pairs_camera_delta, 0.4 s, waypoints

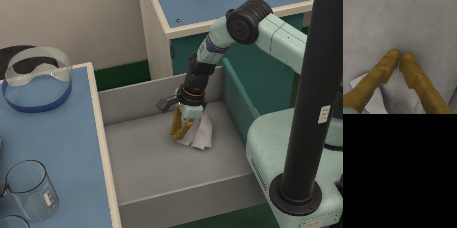R 16 51 1163, -25 75 61, -32 -66 68, 2. Camera 889, -7 -70 -71

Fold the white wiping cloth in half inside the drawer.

position x=+0 y=+12 z=+6 rotation rx=-0.2 ry=-0.3 rz=+0.4 grip=+4
